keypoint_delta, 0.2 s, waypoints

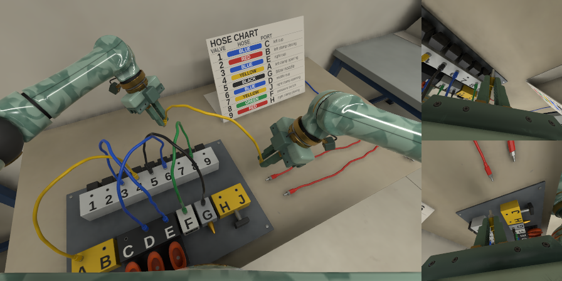R 145 455 274, -45 89 2, 19 12 -97, 11. L -150 444 412, 37 92 -14, 48 -6 87, 11. Base. Head 0 53. Camera 581, 0 80 60, 100 0 0

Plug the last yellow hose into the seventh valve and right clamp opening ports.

R489502482478487479473483499 L506506495512488464520485484 B500500500
